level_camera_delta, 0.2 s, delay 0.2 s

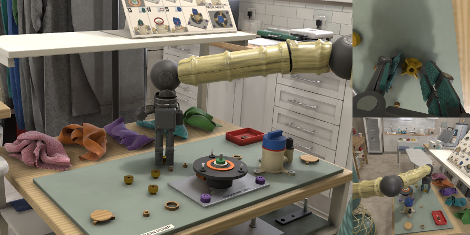R -17 500 1242, 0 100 0, -4 0 100, 49. Camera 533, 1 30 95, 100 -3 0

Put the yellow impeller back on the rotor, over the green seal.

R500499500500499500460
